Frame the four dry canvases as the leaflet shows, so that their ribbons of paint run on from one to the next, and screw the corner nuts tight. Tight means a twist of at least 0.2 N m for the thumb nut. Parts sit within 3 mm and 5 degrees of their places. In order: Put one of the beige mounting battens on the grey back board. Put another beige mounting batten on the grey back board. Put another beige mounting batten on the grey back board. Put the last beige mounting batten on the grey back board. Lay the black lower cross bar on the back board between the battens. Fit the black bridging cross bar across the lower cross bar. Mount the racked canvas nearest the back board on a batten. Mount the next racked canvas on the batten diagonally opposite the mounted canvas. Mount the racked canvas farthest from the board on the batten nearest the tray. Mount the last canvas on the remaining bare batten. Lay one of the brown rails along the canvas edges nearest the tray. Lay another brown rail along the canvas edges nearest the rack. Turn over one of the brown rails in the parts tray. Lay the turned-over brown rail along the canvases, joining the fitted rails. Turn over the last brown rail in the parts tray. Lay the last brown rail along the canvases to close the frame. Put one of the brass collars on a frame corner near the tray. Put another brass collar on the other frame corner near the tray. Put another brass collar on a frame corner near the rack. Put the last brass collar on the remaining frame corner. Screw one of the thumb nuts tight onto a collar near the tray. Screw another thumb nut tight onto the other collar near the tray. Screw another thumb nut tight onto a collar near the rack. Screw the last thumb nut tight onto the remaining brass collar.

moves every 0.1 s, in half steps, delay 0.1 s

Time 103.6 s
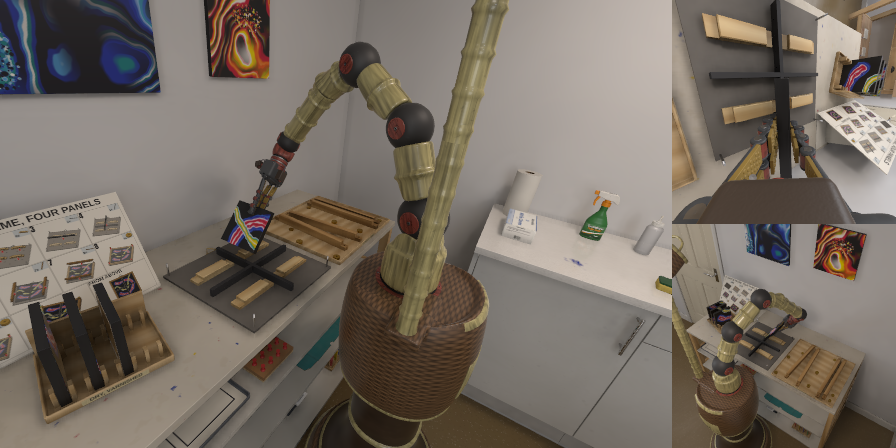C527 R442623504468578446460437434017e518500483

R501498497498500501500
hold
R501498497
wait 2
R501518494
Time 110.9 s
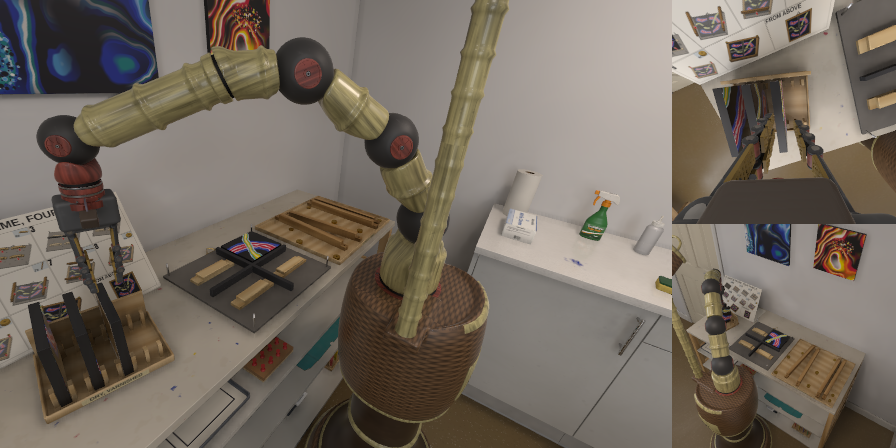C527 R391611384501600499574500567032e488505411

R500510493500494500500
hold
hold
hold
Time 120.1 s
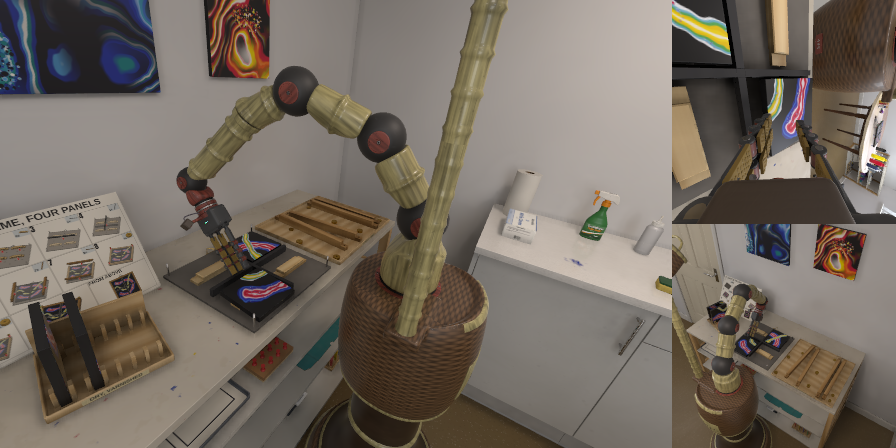C527 R442639449555577467566436460039e481516451

hold
hold
hold
R519492490503500508462
R541486478508500516500
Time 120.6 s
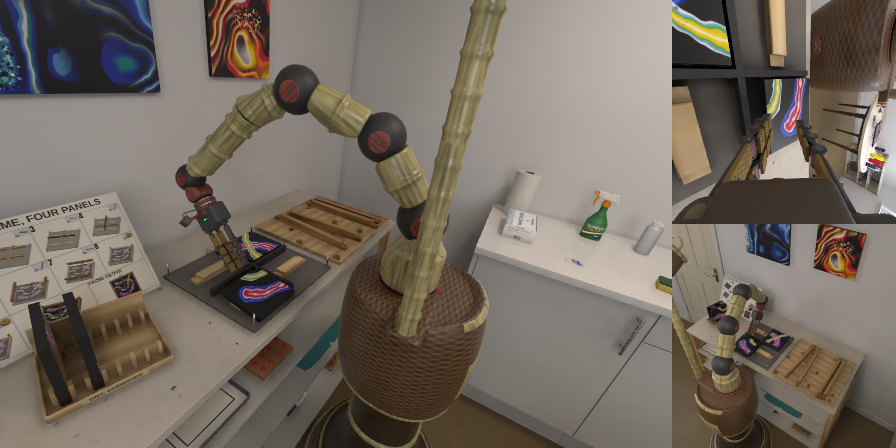C527 R442639448555577467566436461039e483515451

R562478464515500526500
R575478458521500532500
R579484453520500535500
R579496453520500535500
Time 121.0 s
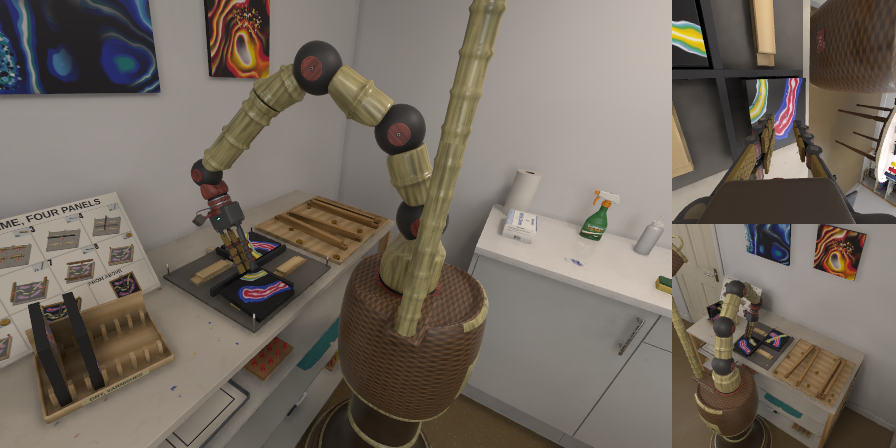C527 R453636442543587474574450455026e496501444

R577508454520500535500
R579518456520500535500
R579528456519500533500
R575532458518500531500
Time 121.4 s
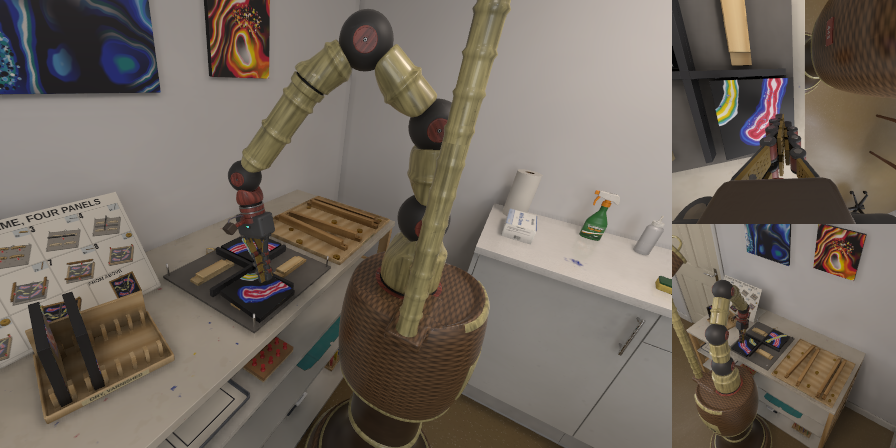C527 R470639432517598489584480450000e523486432

R559528466515500526500e550486470
R543520474509500518500e529492479
R522510486504500509500e510498489
Re502502496
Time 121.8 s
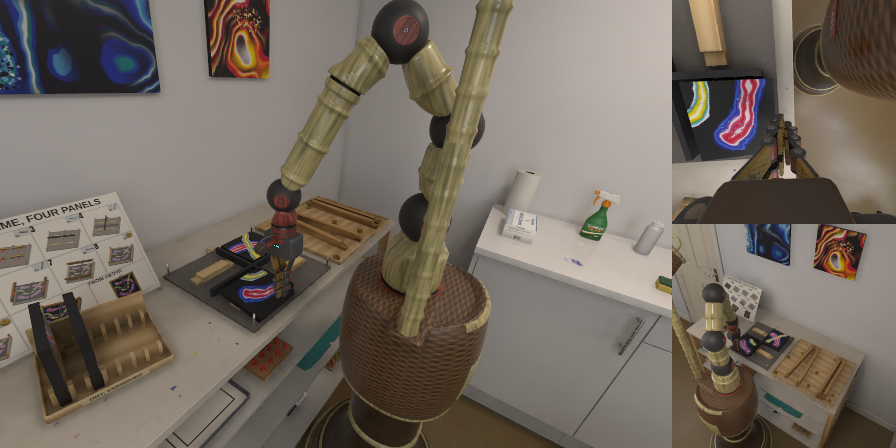C527 R480644425502600499586498449000e531484428

hold
hold
hold
R502518503
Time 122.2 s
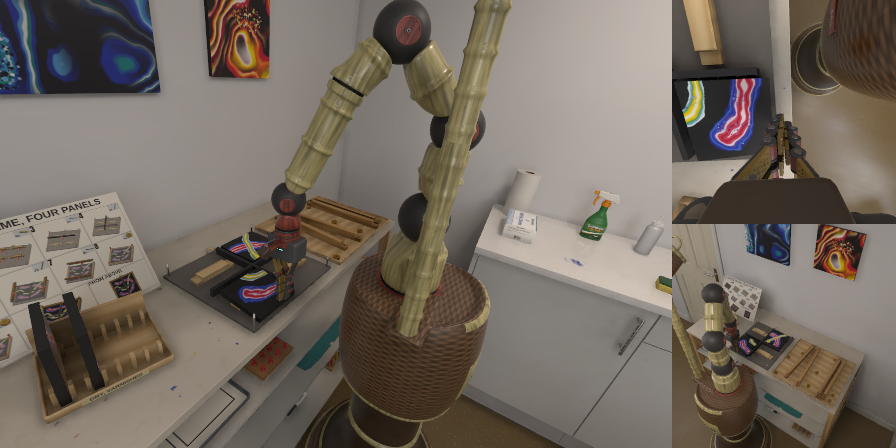C527 R481645425501600499586499449000e532484428

R500540507502500499500
R502554506
R498548504
R493530507
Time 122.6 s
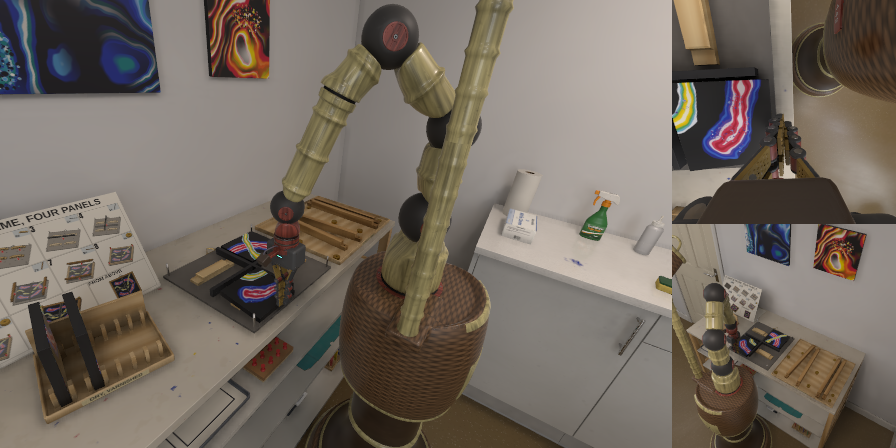C527 R480653426502600500586499449000e522489428

R486512512
R481498515
R478496514
R483498511
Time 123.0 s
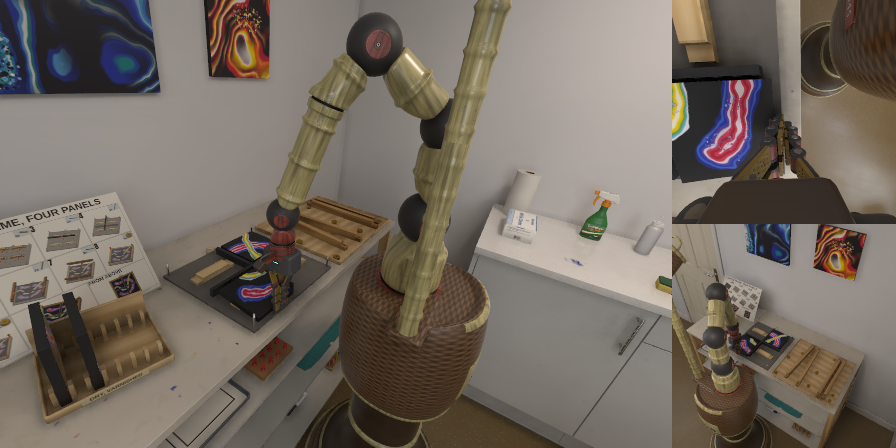C527 R477656428501600500586499449000e519491429

R490496507
R501490502
R511482498
R512468497
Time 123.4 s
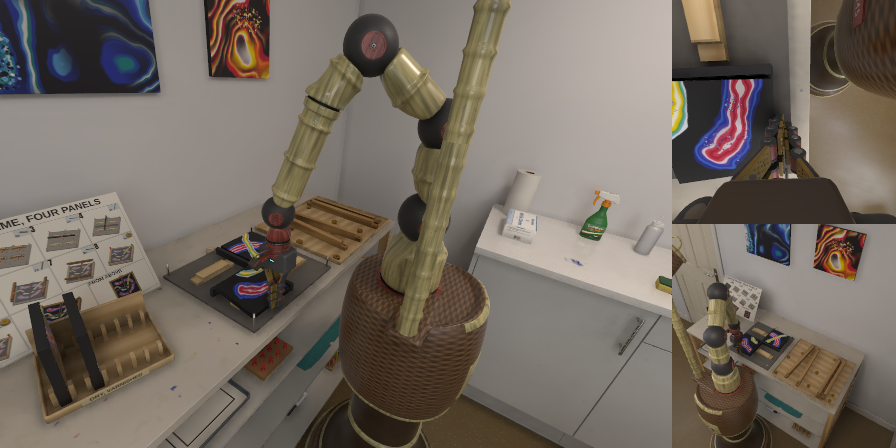C527 R475655429501600500586499449000e519490429

R508456497
R503454498
R504462499
R503478501
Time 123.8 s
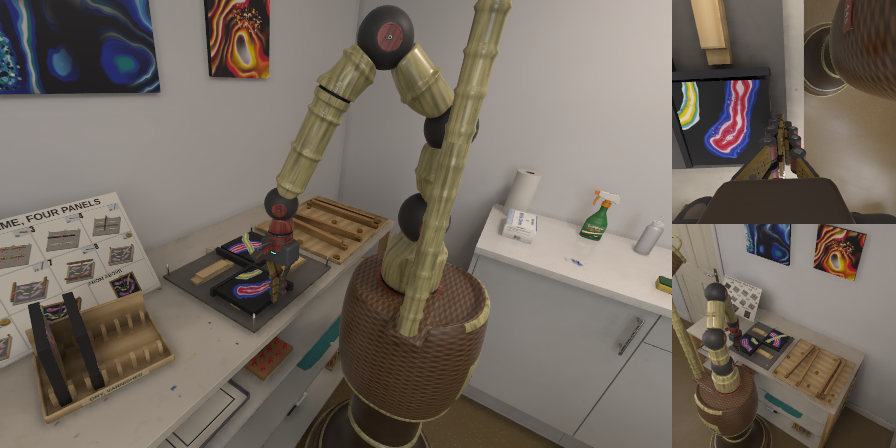C527 R476648428501600500586499449000e527486429

hold
hold
hold
R503496501
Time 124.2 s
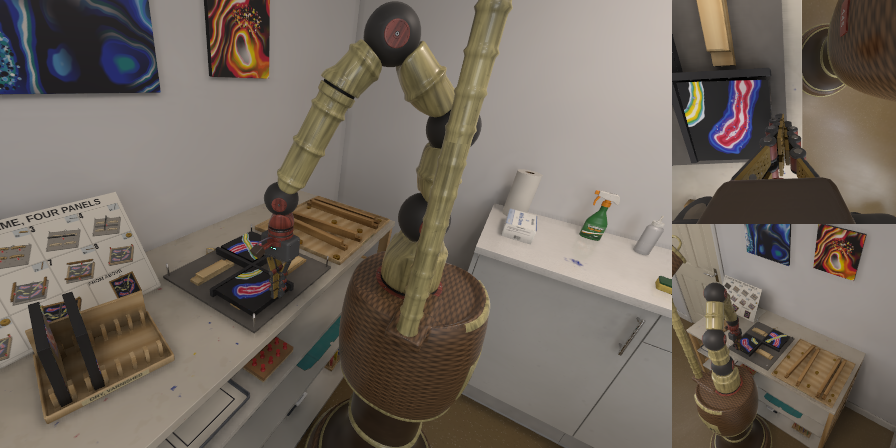C527 R476646428501600500586499449000e527486429

R499486503
R494468506
R475468516
R448488534
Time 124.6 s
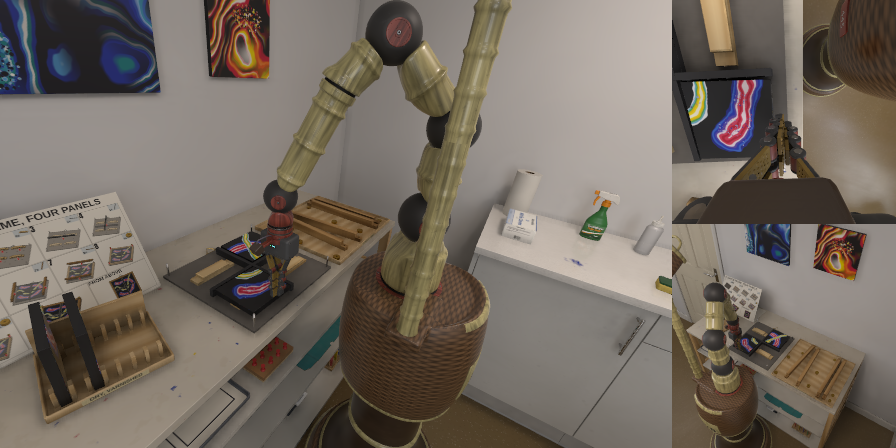C527 R476644429501600500586499449000e529485429

R425510549500500500500
R415518553
R429514544
R450508533
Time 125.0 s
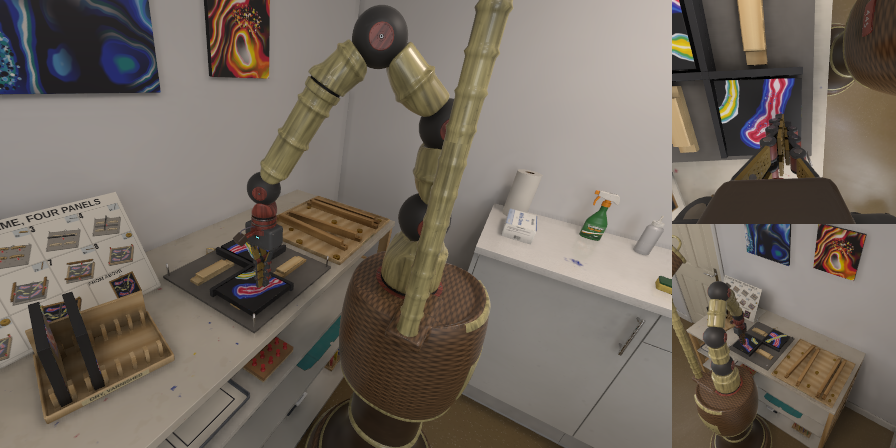C527 R460645438502600499586498449000e517489434

R473502520
R491500508
hold
hold
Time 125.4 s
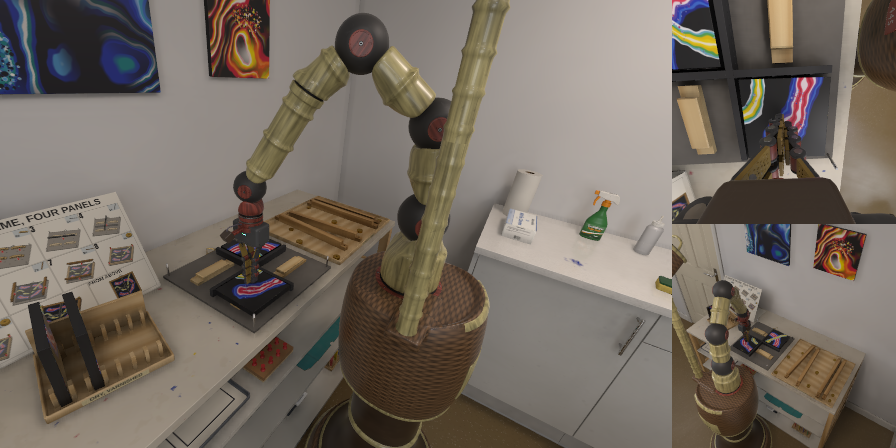C527 R455646441501600499586499449000e514491435

hold
hold
R501498502
hold
hold
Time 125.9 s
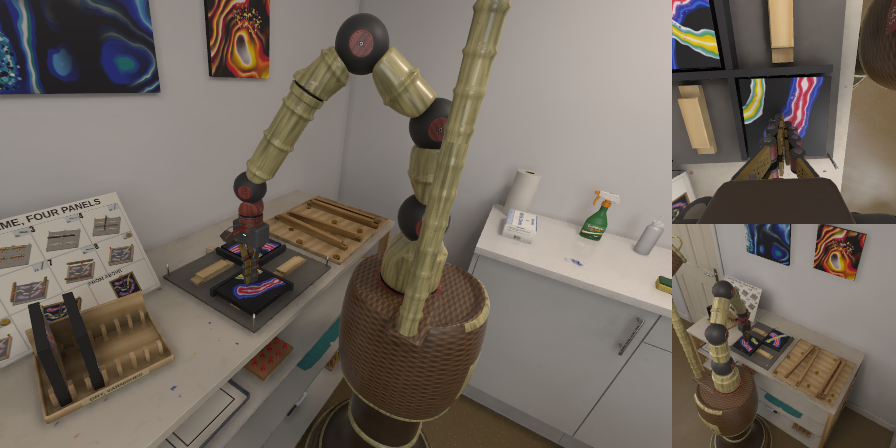C527 R454646441501600500586499449000e514491435

hold
R487486484501492502532
R469474468500484500500
R447460449502476499500
R436456439502472499500
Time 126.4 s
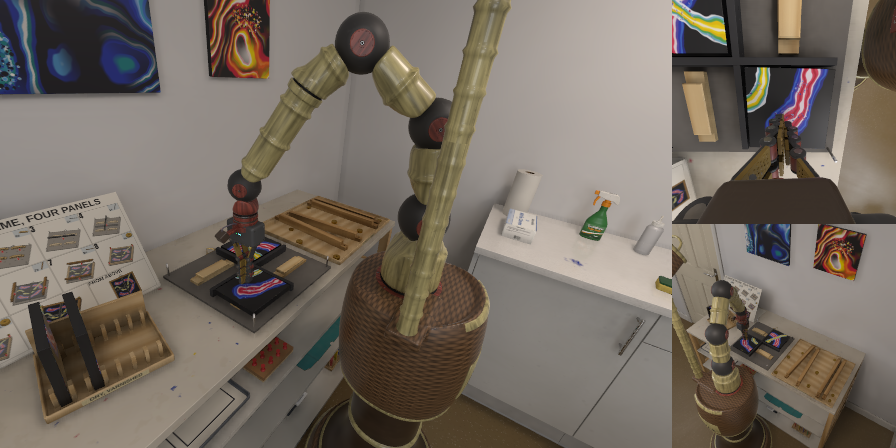C527 R449642436501600501590499457002e513491432

R429452432500468500500
R429452432498466501500
R429452432498466501500
R428452430500466500500
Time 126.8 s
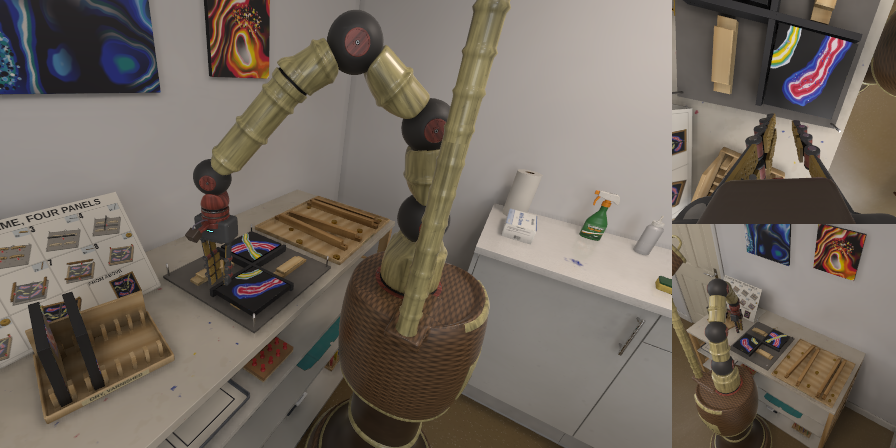C527 R434633422501600501598499479032e509491426

R427454428499466498500
R427456428499466498500
R427460428498466501500
R427462428498464501500
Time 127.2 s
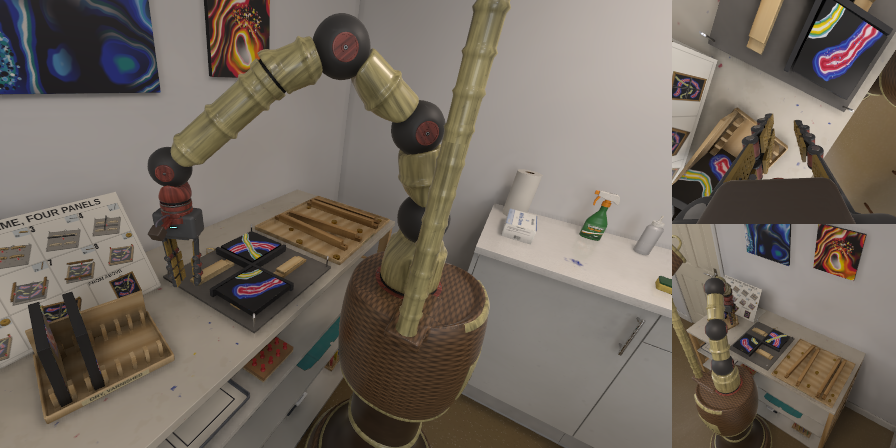C527 R418625408502600502600498502032e502494420

R426464427500464500500
R424464428500464500500
R426468427500464500500
R425470425498464501500
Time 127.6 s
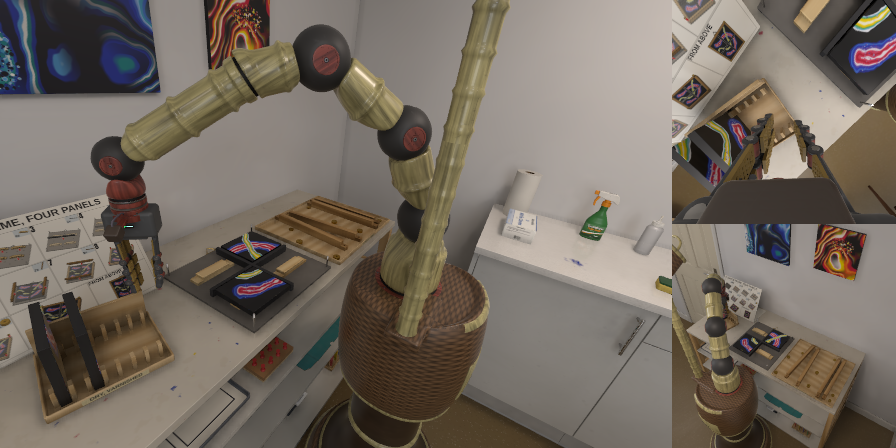C527 R404619395502600503597497524032e495499414

R425474425498464501500
R423476426498464501500
R424478428500464500500
R423478426500464500500
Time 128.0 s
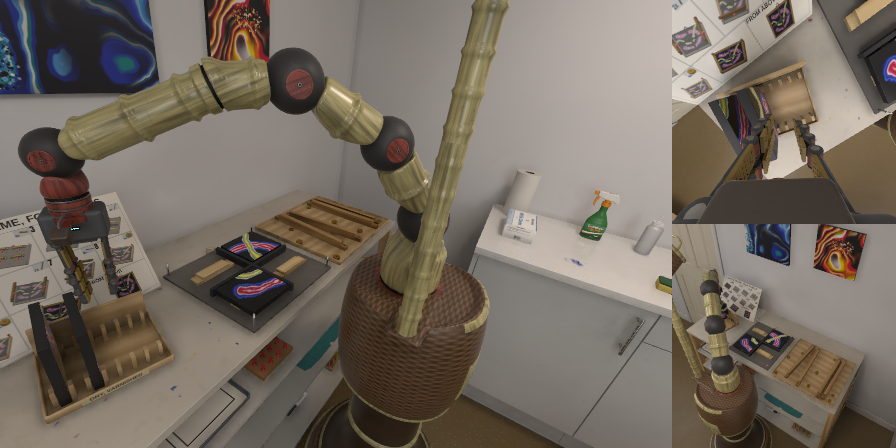C527 R386614378503600503586496550032e482513405

R428480430499466498500
R434484436497470499500
R453500454498478501500
R475512473499486503500
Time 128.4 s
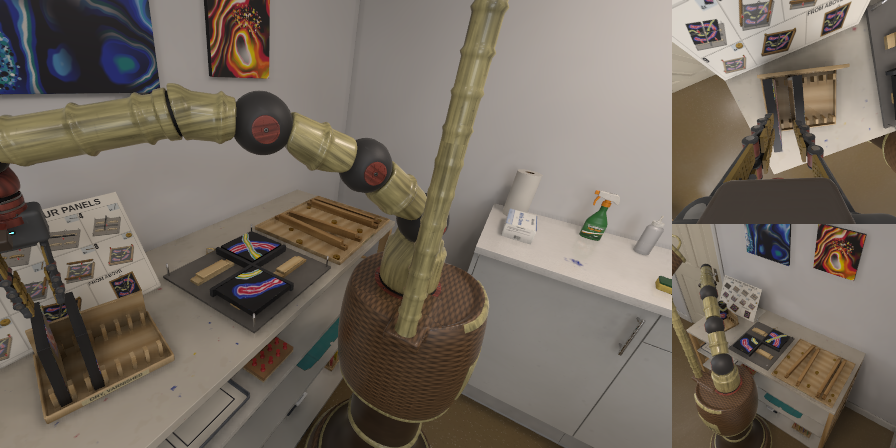C527 R372612365503600503574495567032e470531397

R495512492
R502502499
R504496502498500501500
hold
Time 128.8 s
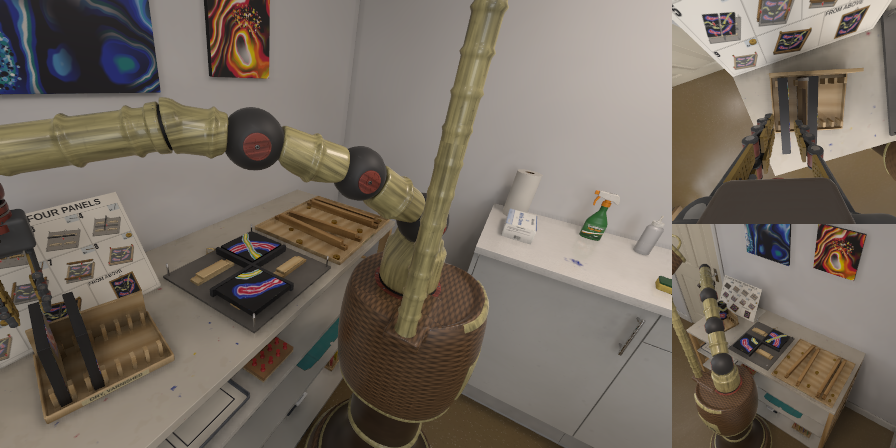C527 R371614364503600503572496569032e469534396

hold
R506518506
R508536509
R510554508
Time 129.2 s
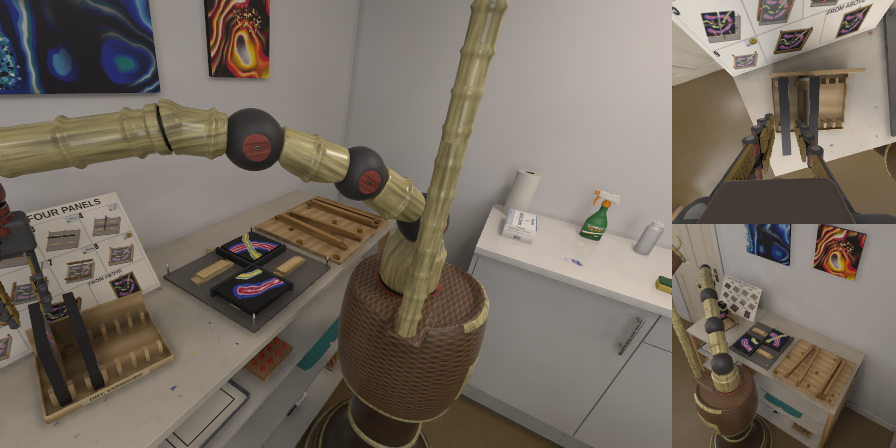C527 R371618364503600503572496569032e469535396

R505552504
R506548501
R506534501
R504514499
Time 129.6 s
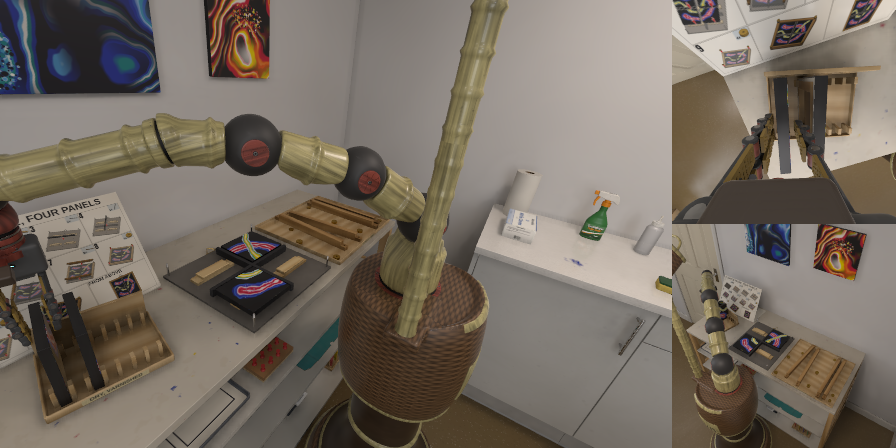C527 R371627364503600503572496569032e468537396

R506502501
hold
R504496502500500500477
hold
hold
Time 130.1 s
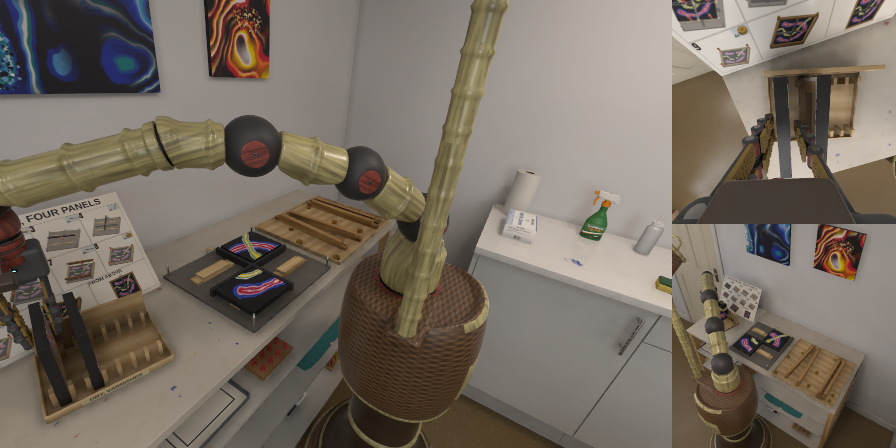C527 R371629364503600503572496569032e468538396

hold
hold
hold
hold
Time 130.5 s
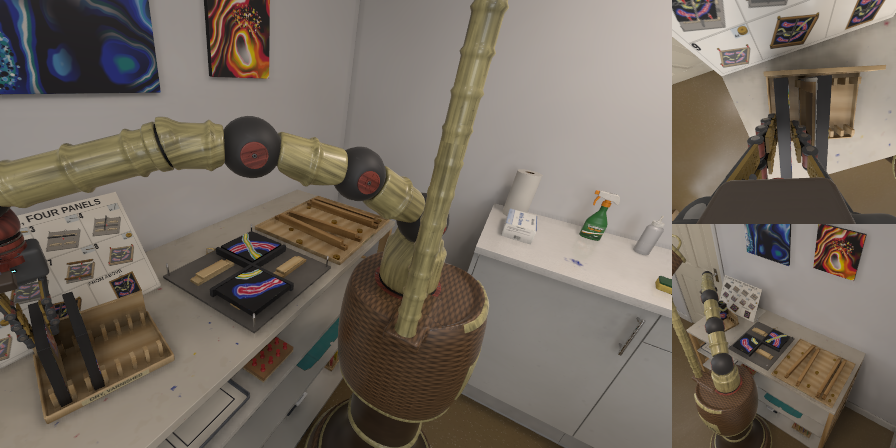C527 R371629364503600503572496569018e468538396

hold
hold
hold
hold
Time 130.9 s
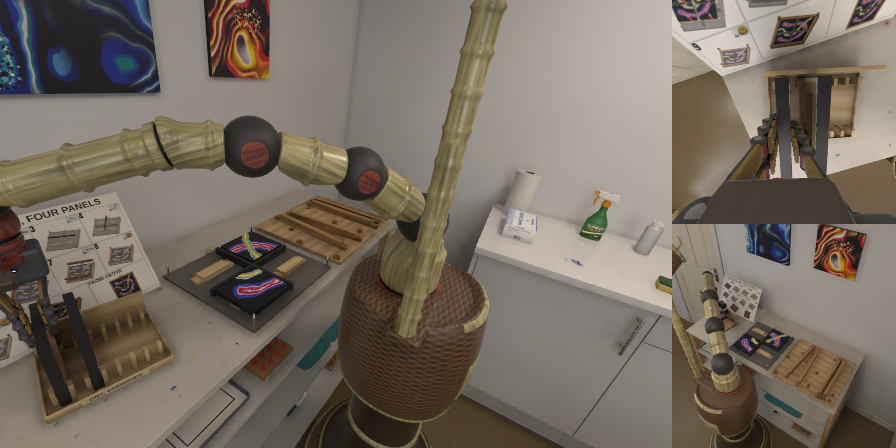C527 R371629364503600503572496569017e468538396

hold
hold
hold
R507494503
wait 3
R507468503
